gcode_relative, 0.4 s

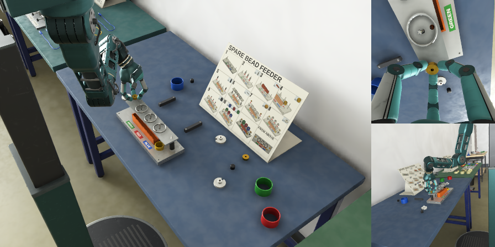R 337 263 94, 0 0 -100, -64 77 0, 21, tips 0 -21 152, 16 9 152, -14 8 153. Base. Camera -162 -868 1078, 40 61 -69, 82 -57 -1

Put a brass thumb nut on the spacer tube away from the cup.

G91 G1 X0.0 Y0.1 Z8.5 A0.0 B0.0 C0.0 S34.7
M100 (thumb) 0.0 -6.1 0.3
M100 (index) 5.7 3.9 0.4
M100 (middle) -8.4 5.4 0.2
